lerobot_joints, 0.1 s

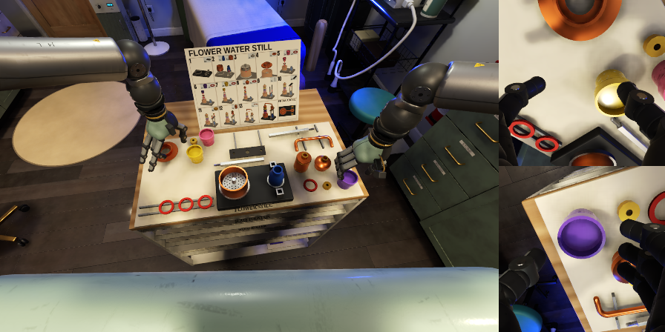R joints 111 59 -127 114 -68 2 56, 460 -336 960, 0 0 -100, 7 100 0, 69, tips 0 -44 145, 23 43 146, 0 43 146, -23 43 147. L joints 103 37 -121 92 -67 10 -75, 563 249 957, 0 0 -100, 77 -64 0, 68, tips 0 44 145, 23 -102 129, 0 -42 147, -23 -103 129. Torso joints 805. Base. Head -1 57. Camera 125 -2 1518, 54 -1 -84, -1 -100 0
{"right_j1.pos": 110.6, "right_j2.pos": 58.7, "right_j3.pos": -126.6, "right_j4.pos": 113.9, "right_j5.pos": -68.5, "right_j6.pos": 2.3, "right_j7.pos": 56.1, "right_grip.pos": 55, "right_thumb_x.pos": 0.0, "right_thumb_y.pos": -44.0, "right_thumb_z.pos": 144.7, "right_index_x.pos": 23.0, "right_index_y.pos": 42.5, "right_index_z.pos": 146.2, "right_middle_x.pos": 0.0, "right_middle_y.pos": 42.5, "right_middle_z.pos": 146.4, "right_ring_x.pos": -23.0, "right_ring_y.pos": 42.6, "right_ring_z.pos": 146.6, "left_j1.pos": 103.2, "left_j2.pos": 37.1, "left_j3.pos": -120.6, "left_j4.pos": 92.4, "left_j5.pos": -67.0, "left_j6.pos": 9.6, "left_j7.pos": -75.4, "left_grip.pos": 54, "left_thumb_x.pos": 0.0, "left_thumb_y.pos": 43.6, "left_thumb_z.pos": 145.0, "left_index_x.pos": 23.0, "left_index_y.pos": -102.4, "left_index_z.pos": 129.0, "left_middle_x.pos": 0.0, "left_middle_y.pos": -42.3, "left_middle_z.pos": 146.8, "left_ring_x.pos": -23.0, "left_ring_y.pos": -102.9, "left_ring_z.pos": 128.8, "t1.pos": 805.1, "forward.pos": 0.0, "left.pos": 0.0, "turn_left.pos": 0.0, "pan.pos": -0.8, "tilt.pos": 57.2}

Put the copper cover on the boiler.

{"right_j1.pos": 110.6, "right_j2.pos": 58.7, "right_j3.pos": -126.6, "right_j4.pos": 113.9, "right_j5.pos": -68.5, "right_j6.pos": 2.3, "right_j7.pos": 56.0, "right_grip.pos": 55, "right_thumb_x.pos": 0.0, "right_thumb_y.pos": -44.8, "right_thumb_z.pos": 144.7, "right_index_x.pos": 23.0, "right_index_y.pos": 42.9, "right_index_z.pos": 146.2, "right_middle_x.pos": 0.0, "right_middle_y.pos": 42.9, "right_middle_z.pos": 146.4, "right_ring_x.pos": -23.0, "right_ring_y.pos": 43.0, "right_ring_z.pos": 146.6, "left_j1.pos": 101.5, "left_j2.pos": 38.8, "left_j3.pos": -121.0, "left_j4.pos": 85.7, "left_j5.pos": -66.6, "left_j6.pos": 10.3, "left_j7.pos": -74.2, "left_grip.pos": 55, "left_thumb_x.pos": 0.0, "left_thumb_y.pos": 43.5, "left_thumb_z.pos": 145.5, "left_index_x.pos": 23.0, "left_index_y.pos": -103.0, "left_index_z.pos": 128.9, "left_middle_x.pos": 0.0, "left_middle_y.pos": -42.7, "left_middle_z.pos": 146.8, "left_ring_x.pos": -23.0, "left_ring_y.pos": -102.9, "left_ring_z.pos": 128.7, "t1.pos": 805.0, "forward.pos": -0.1, "left.pos": -0.1, "turn_left.pos": 0.0, "pan.pos": -0.9, "tilt.pos": 57.1}
